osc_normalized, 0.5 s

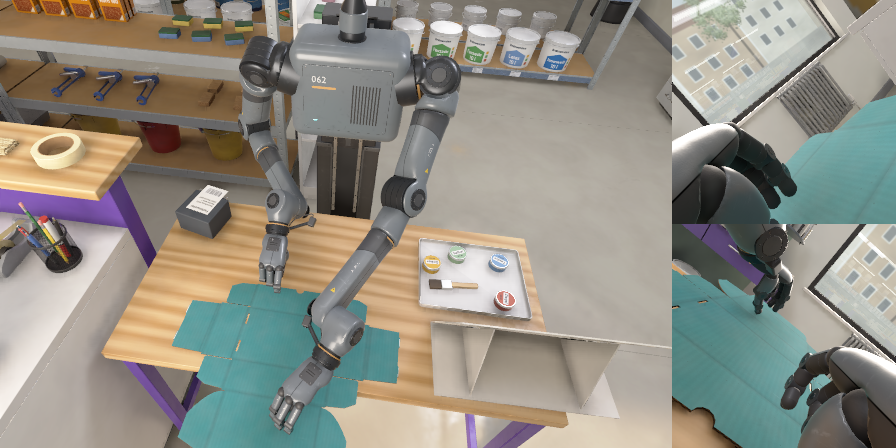R 423 -136 829, 30 -1 -95, 95 -2 30, 24, tips 18 19 108, 26 74 109, 6 43 75, -13 40 67. L 746 -44 833, 39 -23 -89, -77 44 -45, 30, tips 17 -23 124, 26 -70 125, 6 -70 124, -15 -70 121. Base. Camera 1028 69 1752, -68 -6 -73, -12 99 3

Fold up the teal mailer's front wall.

[-0.004, -0.002, -0.001, 0.000, 0.000, 0.000, 0.50, 0.000, 0.000, 0.000, 0.000, 0.000, 0.000, 0.000, 0.000, 0.000, 0.000, 0.000, 0.000, 0.015, -0.007, 0.001, -0.003, -0.015, 0.002, 0.36, 0.000, 0.000, 0.000, 0.000, 0.000, 0.000, 0.000, 0.000, 0.000, 0.000, 0.000, 0.000, 0.000, 0.000, 0.000]
